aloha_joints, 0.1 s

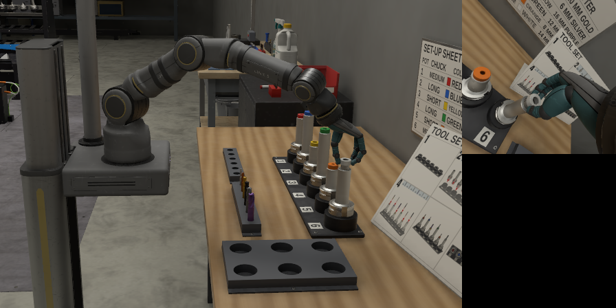R joints 27 47 -6 59 31 45 -45, 616 -256 189, 0 0 -100, 100 -3 0, 21, tips 12 20 105, 20 54 106, 5 54 105. Torso joints 574. Base. Camera 211 -1543 616, 9 95 -30, 100 -9 2
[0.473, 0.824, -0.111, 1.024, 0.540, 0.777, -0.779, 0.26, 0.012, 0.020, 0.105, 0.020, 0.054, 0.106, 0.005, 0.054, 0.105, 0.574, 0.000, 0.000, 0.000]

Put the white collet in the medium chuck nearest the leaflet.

[0.477, 0.835, -0.101, 1.044, 0.548, 0.747, -0.798, 0.08, 0.013, 0.031, 0.102, 0.019, 0.047, 0.104, 0.005, 0.051, 0.104, 0.574, 0.000, 0.000, 0.000]
